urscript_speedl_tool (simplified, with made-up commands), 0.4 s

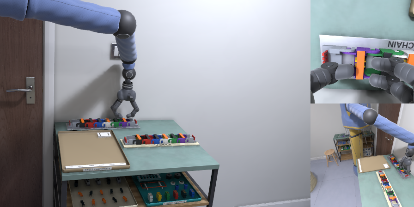R -118 663 1870, -4 100 1, -94 -3 -33, 25, tips 0 -25 158, 15 23 160, -15 23 160. Base. Camera 717, 3 29 96, 100 -10 0

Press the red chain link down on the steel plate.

speedl(in_tool([-0.001, 0.003, -0.095, 0.00, 0.00, 0.00]), a=5)
rq_move(214)
set_thumb([0.000, 0.000, 0.000])
set_index([0.000, -0.003, 0.000])
set_middle([0.000, 0.000, 0.000])
set_base([0.000, 0.000, 0.000])
